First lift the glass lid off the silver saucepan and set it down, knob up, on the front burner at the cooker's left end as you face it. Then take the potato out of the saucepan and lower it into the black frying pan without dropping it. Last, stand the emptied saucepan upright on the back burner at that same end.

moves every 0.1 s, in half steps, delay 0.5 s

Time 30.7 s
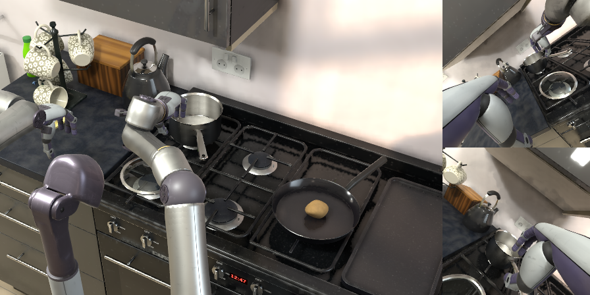C539 R469764603511594534530465589048t517519637i525584638m505584637r485584634 L400759570506599513461514409079t516497637i527401638m505401638r484400634

hold
hold
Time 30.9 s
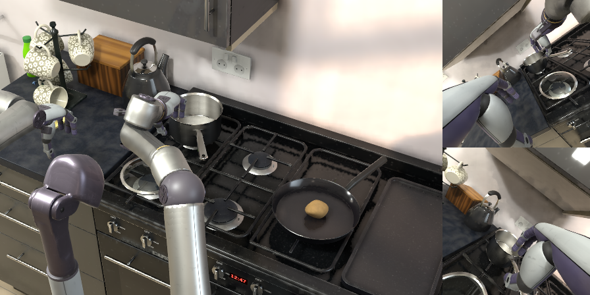C539 R469764602511594532530466589048t517519637i525584638m505584637r485584634 L400759570506599513461514409079t516497637i527401638m506401638r484400634

hold
hold
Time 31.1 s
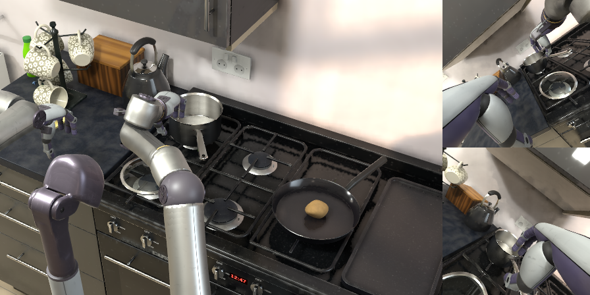C539 R469764602511594532530466589048t517519637i525584638m505584637r485584634 L400759570506599513461514409079t516497637i527401638m505401638r484400634

hold
hold
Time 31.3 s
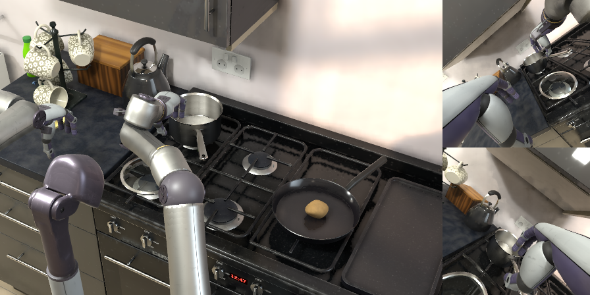C539 R469764602511594532530466589048t517519637i525584638m505584637r485584634 L400759570506599513461514409079t516497637i527401638m505401638r484400634

hold
hold
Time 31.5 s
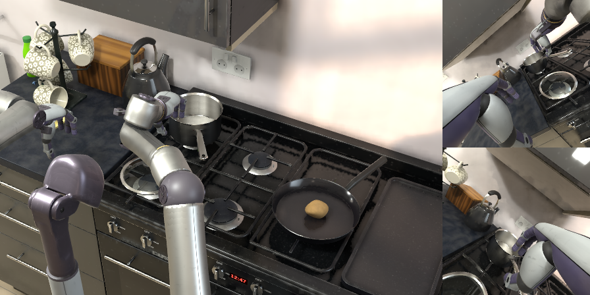C539 R469764602511594532530466589048t517519637i525584638m505584637r485584634 L400759570506599513461514409079t516497637i527401638m506401638r484400634

hold
hold
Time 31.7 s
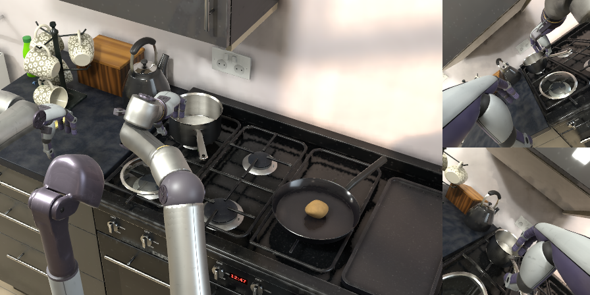C539 R469764602511594532530466589048t517519637i525584638m506584637r485584634 L400759570506599513461514409079t516497637i527401638m506401638r484400634

done
